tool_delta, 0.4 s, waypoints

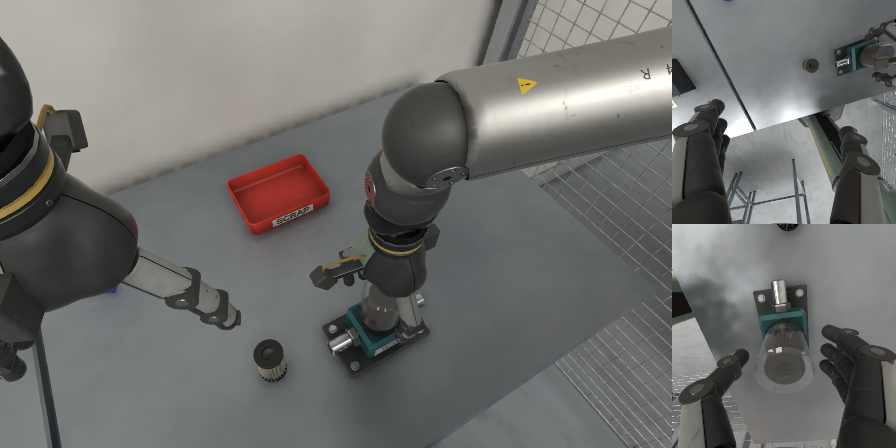R 69 521 261, 0 100 0, -45 0 89, 84, tips 0 -51 145, 23 51 147, 0 51 147, -23 51 147. L -155 303 131, 0 100 0, 99 0 12, 126, tips 0 76 145, 23 -74 147, 0 -74 147, -23 -74 147. Base. Camera 625, 1 80 60, 100 -1 0

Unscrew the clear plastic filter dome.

R500500500500500500490t500502500i500493500m500493500r500493500 L500500500500500500500 B500500500
